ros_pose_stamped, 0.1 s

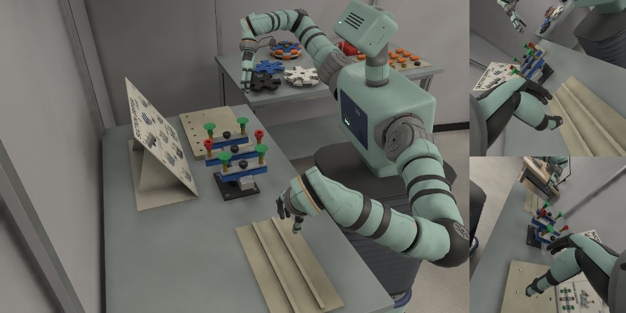R 407 -248 208, 1 1 -100, 43 90 1, 75, tips 12 -5 105, 18 83 105, 3 83 105. L 441 355 140, 1 0 -100, -13 99 0, 36, tips 13 -15 104, 18 -64 105, 3 -63 105. Base. Camera 656 911 750, -13 -80 -58, -98 18 -3
right_pose: {position: {x: 0.4069, y: -0.2479, z: 0.2083}, orientation: {x: 0.220, y: 0.976, z: 0.006, w: 0.003}}
right_gripper: {position: 0.0753}
right_thumb: {thumb_x: 0.0124, thumb_y: -0.0049, thumb_z: 0.1048}
right_index: {index_x: 0.0177, index_y: 0.0828, index_z: 0.1051}
right_middle: {middle_x: 0.0032, middle_y: 0.0831, middle_z: 0.1055}
left_pose: {position: {x: 0.4413, y: 0.3554, z: 0.1398}, orientation: {x: -0.065, y: 0.998, z: 0.000, w: 0.003}}
left_gripper: {position: 0.0357}
left_thumb: {thumb_x: 0.0127, thumb_y: -0.0150, thumb_z: 0.1043}
left_index: {index_x: 0.0179, index_y: -0.0635, index_z: 0.1051}
left_middle: {middle_x: 0.0031, middle_y: -0.0632, middle_z: 0.1050}
base: {forward: 0.0000, left: 0.0000, turn_left: 0.000}

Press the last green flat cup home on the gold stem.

right_pose: {position: {x: 0.4017, y: -0.2630, z: 0.2079}, orientation: {x: 0.233, y: 0.973, z: 0.001, w: 0.002}}
right_thumb: {thumb_x: 0.0125, thumb_y: -0.0049, thumb_z: 0.1049}
right_index: {index_x: 0.0177, index_y: 0.0821, index_z: 0.1056}
right_middle: {middle_x: 0.0032, middle_y: 0.0833, middle_z: 0.1055}
left_pose: {position: {x: 0.4416, y: 0.3558, z: 0.1397}, orientation: {x: -0.065, y: 0.998, z: 0.000, w: 0.003}}
left_gripper: {position: 0.0359}
left_thumb: {thumb_x: 0.0129, thumb_y: -0.0148, thumb_z: 0.1043}
